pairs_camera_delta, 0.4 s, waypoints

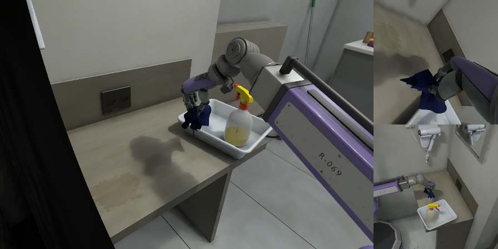R 18 -42 746, -5 75 67, -96 -23 19, 5, tips 16 33 122, 21 53 121, 3 51 125, -13 48 119, -28 50 106. Camera 534, 9 -84 -54

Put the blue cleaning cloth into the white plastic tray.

position x=+51 y=-49 z=+73 rotation rx=+2.7 ry=+14.8 rz=+7.3 grip=-4 thumb thumb_x=+7 thumb_y=+45 thumb_z=-28 index index_x=-3 index_y=-27 index_z=-14 middle middle_x=+2 middle_y=-17 middle_z=-10 ring ring_x=+0 ring_y=+1 ring_z=+0 little little_x=+0 little_y=+0 little_z=+0
